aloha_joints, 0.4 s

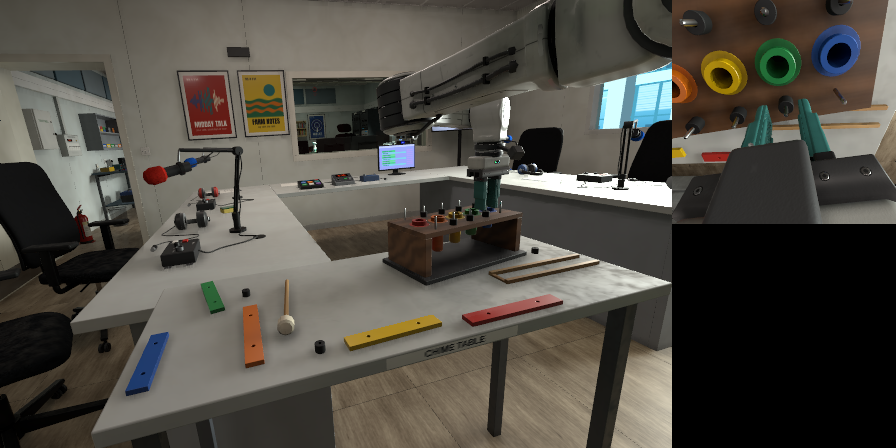R joints 2 83 90 81 -83 -89 -70, 712 -377 156, 0 0 -100, -22 -98 0, 32. Torso joints 439. Base. Camera 297 429 340, 77 -59 -25, -62 -78 -6
[0.028, 1.443, 1.573, 1.410, -1.447, -1.550, -1.221, 0.34, 0.439, 0.000, 0.000, 0.000]

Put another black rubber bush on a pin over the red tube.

[-0.167, 1.492, 1.552, 1.627, -1.496, -1.597, -1.241, 0.34, 0.442, 0.000, 0.000, 0.000]
